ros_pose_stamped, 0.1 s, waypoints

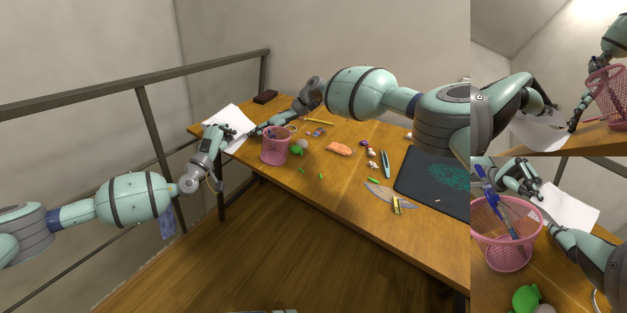R 670 -171 740, -21 3 -98, 46 89 -7, 29, tips 55 104 74, 27 143 97, 4 153 102, -17 145 98. L 643 -20 808, 77 -58 -27, -33 0 -94, 0, tips 9 -41 125, 17 -49 125, 6 -45 65, -10 -42 57. Camera 130 -4 1123, 78 -3 -62, -4 -100 0
right_pose: {position: {x: 0.6696, y: -0.1711, z: 0.7400}, orientation: {x: -0.238, y: -0.965, z: 0.012, w: 0.107}}
right_gripper: {position: 0.0295}
right_thumb: {thumb_x: 0.0552, thumb_y: 0.1040, thumb_z: 0.0740}
right_index: {index_x: 0.0266, index_y: 0.1435, index_z: 0.0966}
right_middle: {middle_x: 0.0043, middle_y: 0.1535, middle_z: 0.1019}
right_ring: {ring_x: -0.0174, ring_y: 0.1449, ring_z: 0.0975}
left_pose: {position: {x: 0.6432, y: -0.0201, z: 0.8082}, orientation: {x: -0.423, y: 0.676, z: -0.564, w: 0.213}}
left_gripper: {position: 0.0000}
left_thumb: {thumb_x: 0.0095, thumb_y: -0.0405, thumb_z: 0.1253}
left_index: {index_x: 0.0171, index_y: -0.0489, index_z: 0.1248}
left_middle: {middle_x: 0.0062, middle_y: -0.0445, middle_z: 0.0646}
left_ring: {ring_x: -0.0102, ring_y: -0.0422, ring_z: 0.0574}

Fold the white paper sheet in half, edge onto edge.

right_pose: {position: {x: 0.6680, y: -0.1727, z: 0.7319}, orientation: {x: -0.232, y: -0.965, z: 0.039, w: 0.114}}
right_gripper: {position: 0.0149}
right_thumb: {thumb_x: 0.0561, thumb_y: 0.1036, thumb_z: 0.0740}
right_index: {index_x: 0.0269, index_y: 0.1430, index_z: 0.0971}
right_middle: {middle_x: 0.0027, middle_y: 0.1405, middle_z: 0.1139}
right_ring: {ring_x: -0.0173, ring_y: 0.1439, ring_z: 0.0984}
left_pose: {position: {x: 0.6415, y: -0.0169, z: 0.7921}, orientation: {x: -0.429, y: 0.712, z: -0.516, w: 0.208}}
left_thumb: {thumb_x: 0.0158, thumb_y: -0.0525, thumb_z: 0.1220}
left_index: {index_x: 0.0184, index_y: -0.0410, index_z: 0.1223}
left_middle: {middle_x: 0.0062, middle_y: -0.0445, middle_z: 0.0654}
left_ring: {ring_x: -0.0102, ring_y: -0.0422, ring_z: 0.0573}
